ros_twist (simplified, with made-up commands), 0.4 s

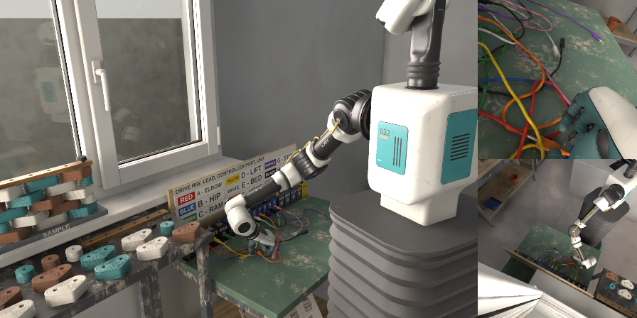R 137 -521 11, -1 -27 -96, -100 3 0, 11, tips 17 29 106, 18 65 107, 7 43 74, -10 40 66, -21 39 59. Base. Camera 732 609 783, -40 -86 -30, -90 43 -4

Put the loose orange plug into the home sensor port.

twist: {linear: {x: 0.001, y: 0.001, z: -0.006}, angular: {x: 0.00, y: 0.00, z: 0.00}}
gripper: {position: 0.011}
thumb: {thumb_x: 0.000, thumb_y: 0.000, thumb_z: 0.000}
index: {index_x: 0.000, index_y: 0.000, index_z: 0.000}
middle: {middle_x: 0.000, middle_y: 0.000, middle_z: 0.000}
ring: {ring_x: 0.000, ring_y: 0.000, ring_z: 0.000}
little: {little_x: 0.000, little_y: 0.000, little_z: 0.000}
cmd_vel: {linear: {x: 0.000, y: 0.000}, angular: {z: 0.000}}
